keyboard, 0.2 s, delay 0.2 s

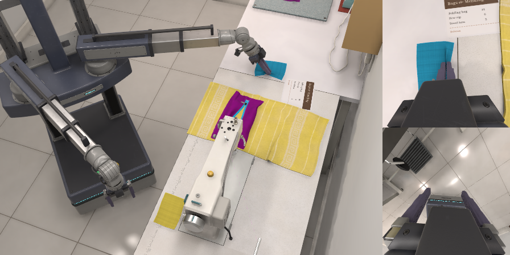R -399 1616 786, 0 100 0, -91 0 -41, 80. L 243 1579 1398, 52 84 -15, -27 0 -96, 2. Camera 2355, -6 82 57, 100 7 0

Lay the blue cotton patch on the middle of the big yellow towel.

R> d1 r12 L> r12 z2
